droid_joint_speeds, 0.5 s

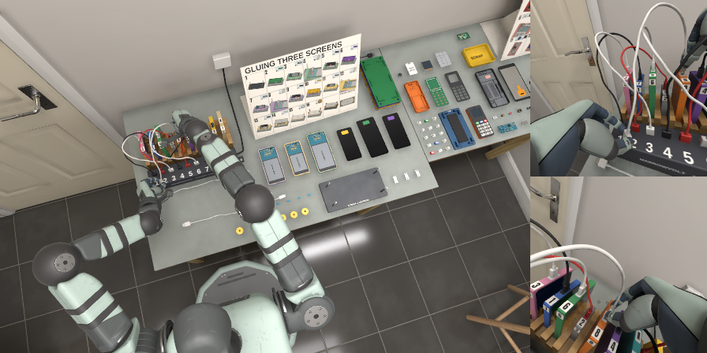R joints 123 -12 13 60 -2 -19 24, 689 23 189, 2 36 -93, 100 -1 2, 0, tips 13 31 105, 13 50 106, 6 38 53, -8 37 47. L joints 125 20 40 119 46 38 55, 551 123 121, 41 -46 -79, -75 -67 0, 5, tips 12 -27 104, 13 -50 106, 6 -38 53, -8 -36 47. Torso joints 696. Base. Camera 184 -106 1253, 25 -10 -96, -28 -96 2

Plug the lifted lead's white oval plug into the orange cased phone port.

[0.00, 0.00, 0.00, 0.00, 0.00, 0.00, 0.00, 1.00, 0.000, 0.000, 0.000, 0.000, 0.000, 0.000, 0.000, 0.000, 0.000, 0.000, 0.000, 0.000, 0.02, 0.44, -0.27, -0.22, -0.78, -0.24, -1.08, 1.00, 0.000, 0.000, 0.000, 0.000, 0.000, 0.000, 0.000, 0.000, 0.000, 0.000, 0.000, 0.000, 0.000, 0.000, 0.000, 0.000]
